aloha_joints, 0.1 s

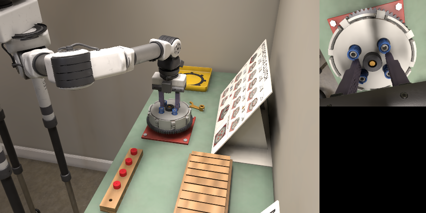R joints 43 105 -94 114 -78 80 -20, 675 108 96, 0 0 -100, 100 0 0, 44. Torso joints 644. Base. Camera 895 -813 685, -23 82 -53, 97 25 -3
[0.755, 1.834, -1.647, 1.997, -1.360, 1.395, -0.354, 0.40, 0.644, 0.000, 0.000, 0.000]

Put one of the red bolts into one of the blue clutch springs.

[0.757, 1.842, -1.635, 1.996, -1.348, 1.403, -0.356, 0.40, 0.644, 0.000, 0.000, 0.000]
